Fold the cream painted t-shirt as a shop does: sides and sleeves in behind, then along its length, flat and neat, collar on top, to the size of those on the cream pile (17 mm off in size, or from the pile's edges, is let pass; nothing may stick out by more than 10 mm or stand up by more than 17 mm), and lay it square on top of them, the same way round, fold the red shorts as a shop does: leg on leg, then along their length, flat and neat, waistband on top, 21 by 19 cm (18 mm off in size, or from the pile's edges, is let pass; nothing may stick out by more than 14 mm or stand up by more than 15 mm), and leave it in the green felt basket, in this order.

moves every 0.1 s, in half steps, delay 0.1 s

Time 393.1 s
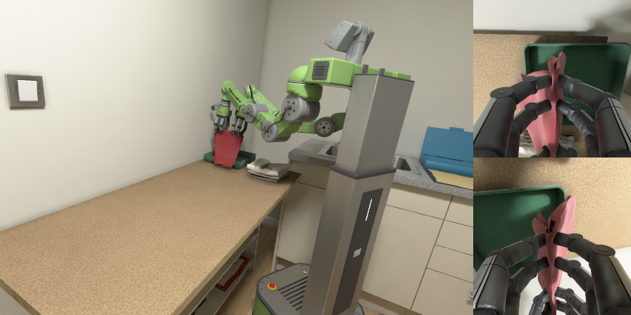C516 R508570610479597484454476414002t518489645i518507643m482509644r482490645e582544587 L483570624490599503547503588001t519511645i518494643m482493644r482511646e528531559

R518520525 L518522525499502502500
R518524525 L516524524
R516526519499502502500 L514526520499500502500
R512528514 L509528512
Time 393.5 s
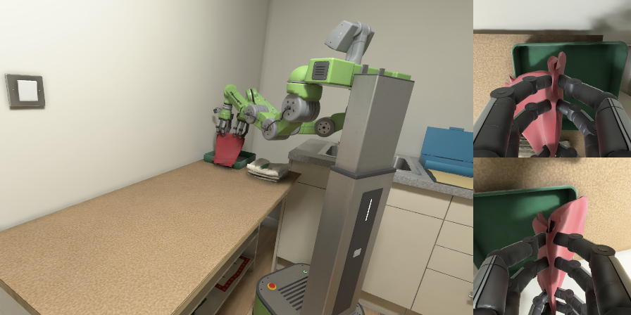C516 R511576616479596483454475415002t518489645i518507643m482509644r482490645e585548590 L486576630489599501548505588001t519511645i518494643m482493644r482511646e529533564

R508528507 L508528507
R504528500 L506528501
R505526499500500500500 L504526498
R505522499 L504522498
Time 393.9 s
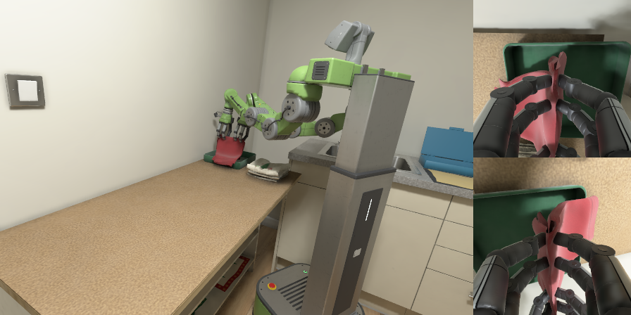C516 R512582617479596483454474415002t518489645i518507643m482509644r482490645e586551590 L486582631489599501547505588001t519511645i518494643m482493644r482511646e530537564

R504516500 L503516499
R503510499 L503512499
R503504499 L504508498
R504500498
